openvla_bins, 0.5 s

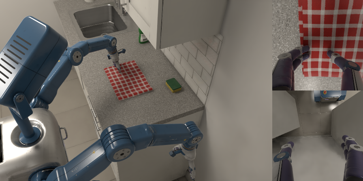R 220 329 1178, 1 69 72, -38 -66 65, 126, tips 0 -75 146, 12 74 147, -12 74 147. L -124 -159 1767, 17 61 77, 34 70 -63, 47, tips 0 34 145, 12 -29 146, -12 -30 146. Camera 2095, -2 -69 -72

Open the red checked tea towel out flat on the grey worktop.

128 128 128 128 128 128 255 128 128 128 128 128 128 128 128 128 128 130 130 128 128 128 103 128 134 129 128 121 129 128 121 129
